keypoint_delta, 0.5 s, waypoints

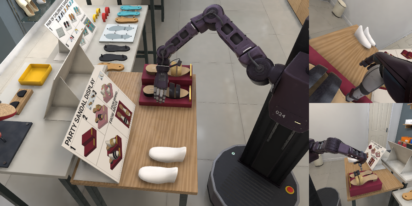R 2 831 814, -9 100 -1, -9 -2 -100, 76, tips 13 -4 105, 17 82 106, 4 87 106, -11 85 102, -23 82 89. Base. Camera 916, -3 74 67, 100 5 0

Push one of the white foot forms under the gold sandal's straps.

R528480326520492513518510534t500505499i500501499m500491500r500495500l500498501 B500500500
